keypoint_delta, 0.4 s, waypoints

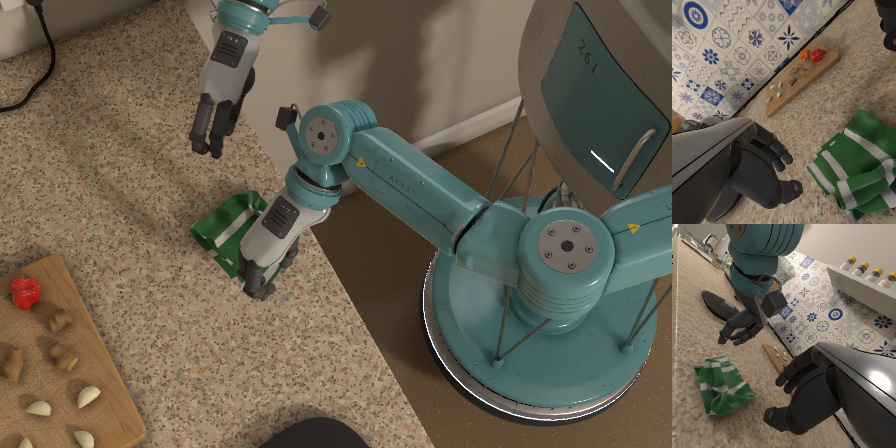R -96 1085 650, -14 93 -34, -35 -37 -86, 31, tips 15 24 125, 21 70 126, 4 70 125. L -26 1140 494, 6 100 -8, 67 2 74, 24, tips 15 -28 124, 21 -66 125, 4 -66 125. Camera 2094, 4 90 44, 100 -4 0

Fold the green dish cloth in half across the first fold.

R500500500502502504498498496t500500500i500500500m500500500 L493512509494501502509501502t500499500i500500500m500500500
